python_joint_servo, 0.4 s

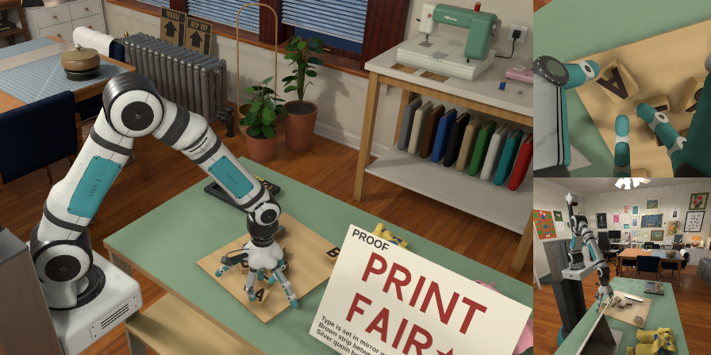R joints 30 26 120 0 35 -41, 452 -224 61, 0 0 -100, 98 19 0, 54, tips 0 -52 147, 112 -36 129, 15 21 147, -15 21 147, -110 -36 130. Torso joints 654. Base. Camera -298 -827 1044, 65 52 -56, 63 -78 1
arm.servo_j([0.520, 0.445, 2.088, -0.001, 0.607, -0.710])
arm.gripper.move(0.054)
arm.move_thumb(0.000, -0.052, 0.147)
arm.move_index(0.112, -0.036, 0.129)
arm.move_middle(0.015, 0.021, 0.147)
arm.move_ring(-0.015, 0.021, 0.147)
arm.move_little(-0.110, -0.036, 0.130)
torso.move(0.654)
base.move(0.000, 0.000, 0.000)

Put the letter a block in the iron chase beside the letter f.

arm.servo_j([0.517, 0.495, 2.088, -0.001, 0.555, -0.707])
arm.move_index(0.111, -0.036, 0.130)
arm.move_middle(0.015, 0.022, 0.147)
arm.move_little(-0.112, -0.036, 0.129)
